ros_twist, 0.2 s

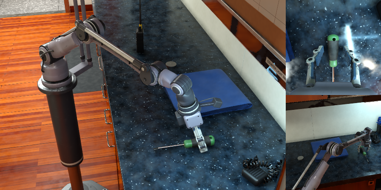R 696 -21 24, 23 21 -95, 66 -75 0, 62. Camera 1029 -810 798, -47 67 -57, 82 57 -2

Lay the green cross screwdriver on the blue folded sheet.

twist: {linear: {x: 0.000, y: 0.000, z: 0.000}, angular: {x: 0.00, y: 0.00, z: 0.00}}
gripper: {position: 0.022}
